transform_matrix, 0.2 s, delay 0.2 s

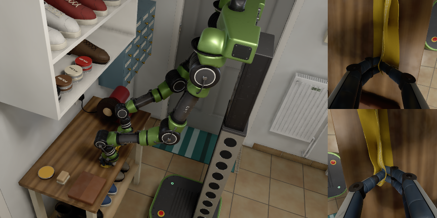R 488 123 23, 31 18 -94, 95 1 31, 0, tips 0 -1 144, 12 7 147, -12 8 147. L 487 278 22, 31 -18 -94, -95 1 -31, 0, tips 0 1 144, 12 -10 147, -12 -9 147. Camera -7 1241 1358, 17 -75 -65, -94 -31 11
right matrix: -0.060 0.950 0.306 0.488 0.984 0.006 0.177 0.123 0.167 0.311 -0.936 0.023; gripper: 0.000; thumb: 0.000 -0.001 0.144; index: 0.012 0.007 0.147; middle: -0.012 0.008 0.147
left matrix: -0.063 -0.950 0.305 0.487 -0.984 0.008 -0.178 0.278 0.167 -0.311 -0.935 0.022; gripper: 0.000; thumb: 0.000 0.001 0.144; index: 0.012 -0.010 0.147; middle: -0.012 -0.009 0.147

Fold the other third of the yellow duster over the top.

right matrix: -0.060 0.950 0.305 0.486 0.984 0.006 0.176 0.121 0.165 0.311 -0.936 0.019; thumb: 0.000 0.024 0.127; index: 0.012 -0.017 0.133; middle: -0.012 -0.017 0.133
left matrix: -0.062 -0.951 0.305 0.487 -0.984 0.007 -0.176 0.279 0.165 -0.311 -0.936 0.022; thumb: 0.000 -0.024 0.127; index: 0.012 0.016 0.134; middle: -0.012 0.015 0.134
